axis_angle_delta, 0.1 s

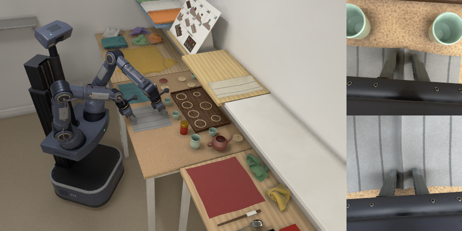R 419 32 816, 34 25 -91, 59 -81 0, 29. L 586 151 816, 34 25 -90, 59 -81 0, 29. Base. Camera 988 -1188 1993, -19 73 -65, 96 28 3

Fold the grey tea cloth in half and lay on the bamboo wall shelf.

right position: -0.1 0.0 -0.4; rotation: 0.01 1.00 0.00 0.1; gripper: 2.4
left position: 0.1 0.0 -0.4; rotation: -0.69 0.72 0.00 0.5; gripper: 2.4
base: 0.0 0.0 0.0
